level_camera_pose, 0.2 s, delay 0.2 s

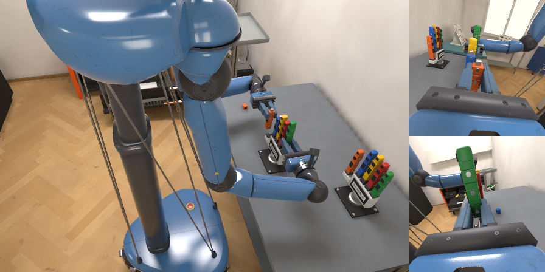R 315 791 739, -22 0 98, 98 0 22, 22. L 274 779 878, 21 0 -98, -98 0 -21, 23. Base. Camera 1770, 1 72 70, 100 -1 0
R579698435478500598598500522022 L568695470521500402402500479023 B500500500

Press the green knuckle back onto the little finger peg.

R580705438478500598598501522000 L571700468521500402402501479000
